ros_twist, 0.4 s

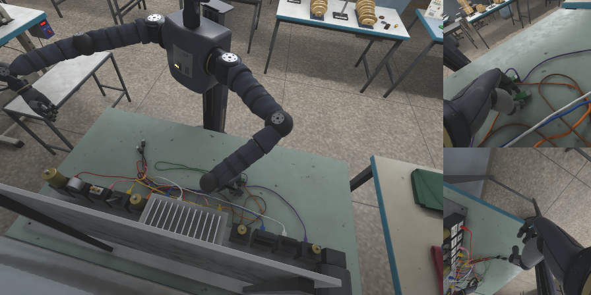R 656 -242 154, -24 91 -34, 9 -33 -94, 10, tips 18 29 107, 18 65 108, 6 43 74, -10 41 66, -22 40 59. L 332 525 15, -7 32 -94, 98 21 0, 9, tips 15 -29 124, 15 -63 126, 7 -43 74, -10 -40 66, -21 -39 60. Base. Camera 684 677 862, -46 -34 -82, -65 76 5

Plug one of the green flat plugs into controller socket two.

right_twist: {linear: {x: 0.000, y: 0.000, z: 0.000}, angular: {x: 0.00, y: 0.00, z: 0.00}}
right_gripper: {position: 0.011}
right_thumb: {thumb_x: 0.000, thumb_y: 0.000, thumb_z: 0.000}
right_index: {index_x: 0.000, index_y: 0.000, index_z: 0.000}
right_middle: {middle_x: 0.000, middle_y: 0.000, middle_z: 0.000}
right_ring: {ring_x: 0.000, ring_y: 0.000, ring_z: 0.000}
right_little: {little_x: 0.000, little_y: 0.000, little_z: 0.000}
left_twist: {linear: {x: 0.000, y: 0.000, z: -0.002}, angular: {x: 0.00, y: 0.00, z: 0.00}}
left_gripper: {position: 0.000}
left_thumb: {thumb_x: 0.000, thumb_y: -0.014, thumb_z: -0.004}
left_index: {index_x: 0.004, index_y: 0.019, index_z: -0.006}
left_middle: {middle_x: 0.000, middle_y: 0.000, middle_z: -0.003}
left_ring: {ring_x: 0.000, ring_y: 0.000, ring_z: -0.003}
left_little: {little_x: 0.000, little_y: 0.000, little_z: -0.004}
cmd_vel: {linear: {x: 0.000, y: 0.000}, angular: {z: 0.000}}
